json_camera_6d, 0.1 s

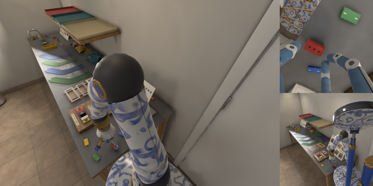R -170 265 692, 0 71 71, -74 -48 48, 39, tips 0 -64 147, 8 5 147, -9 3 146. Base. Head -39 45. Camera 743, 0 -71 -70
{"arm": {"position": [-0.170, 0.265, 0.692], "rotation": [-0.675, 0.520, -0.523, -0.737, -0.477, 0.478], "gripper": 0.039, "thumb": [0.000, -0.064, 0.147], "index": [0.008, 0.005, 0.147], "middle": [-0.009, 0.003, 0.146]}, "base": [0.000, 0.000, 0.000], "head": [-0.677, 0.782]}

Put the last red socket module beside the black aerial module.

{"arm": {"position": [-0.169, 0.265, 0.692], "rotation": [-0.676, 0.520, -0.523, -0.737, -0.477, 0.479], "gripper": 0.039, "thumb": [0.000, -0.064, 0.147], "index": [0.008, 0.005, 0.147], "middle": [-0.009, 0.002, 0.146]}, "base": [0.000, 0.000, 0.000], "head": [-0.677, 0.782]}
